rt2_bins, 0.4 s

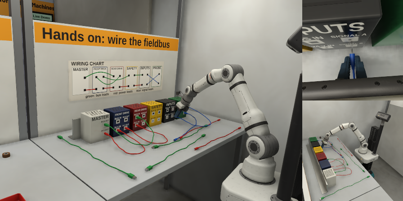R 692 -252 50, 47 -5 -88, -9 -100 1, 11. Base. Camera -143 1169 510, 59 -78 -21, -79 -61 6

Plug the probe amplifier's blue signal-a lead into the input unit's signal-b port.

0 141 127 128 128 128 128 255 128 128 128
